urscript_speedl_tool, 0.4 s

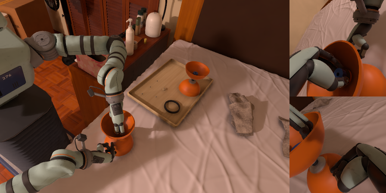R -75 640 315, 21 46 86, 86 33 -38, 0, tips 18 37 67, 15 38 104, 5 37 62. L -55 574 351, 0 100 1, -39 -1 92, 19, tips 14 -24 104, 18 -54 104, 3 -56 105. Base. Camera 687, 7 74 67, 100 -9 0

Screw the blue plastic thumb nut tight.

speedl(in_tool([0.000, 0.000, 0.000, 0.00, 0.00, 0.00]), a=5) # right
rq_move(255) # right
set_thumb([0.000, 0.000, 0.000]) # right
set_index([0.002, 0.003, 0.001]) # right
set_middle([0.000, 0.000, 0.000]) # right
speedl(in_tool([-0.001, 0.002, 0.001, 0.00, 0.00, 1.88]), a=5) # left
rq_move(244) # left
set_thumb([0.000, 0.000, 0.000]) # left
set_index([0.000, 0.000, 0.000]) # left
set_middle([0.000, 0.000, 0.000]) # left
set_base([0.000, 0.000, 0.000])
